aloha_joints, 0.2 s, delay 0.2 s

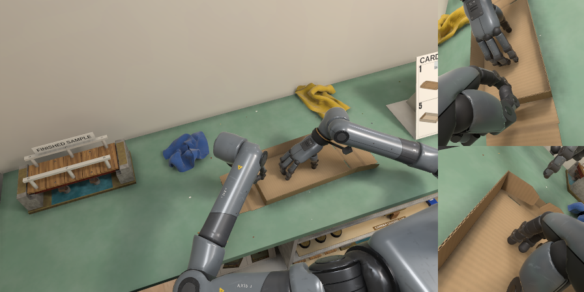R joints 36 33 -40 104 69 -72 -31, 518 -2 16, 2 2 -100, 8 100 2, 89, tips 17 -6 124, 28 99 125, 6 99 125, -17 99 121. L joints 29 64 -24 123 80 -85 -19, 491 217 113, -5 26 -96, -35 90 26, 0, tips 35 -77 94, 30 -110 120, 6 -40 65, -13 -37 60. Torso joints 656. Camera -50 464 1027, 60 -19 -77, -38 -92 -7
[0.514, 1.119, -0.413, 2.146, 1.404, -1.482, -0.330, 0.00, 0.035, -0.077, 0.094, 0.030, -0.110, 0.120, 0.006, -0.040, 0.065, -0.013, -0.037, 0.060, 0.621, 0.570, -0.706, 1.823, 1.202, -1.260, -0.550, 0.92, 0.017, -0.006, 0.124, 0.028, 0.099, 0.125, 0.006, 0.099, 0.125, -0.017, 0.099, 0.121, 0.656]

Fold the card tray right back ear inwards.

[0.388, 1.133, -0.356, 2.273, 1.275, -1.364, -0.032, 0.00, 0.035, -0.077, 0.094, 0.030, -0.110, 0.120, 0.006, -0.040, 0.065, -0.013, -0.037, 0.060, 0.612, 0.559, -0.717, 1.776, 1.207, -1.242, -0.586, 0.77, 0.015, 0.004, 0.125, 0.028, 0.099, 0.125, 0.006, 0.098, 0.126, -0.017, 0.099, 0.121, 0.655]
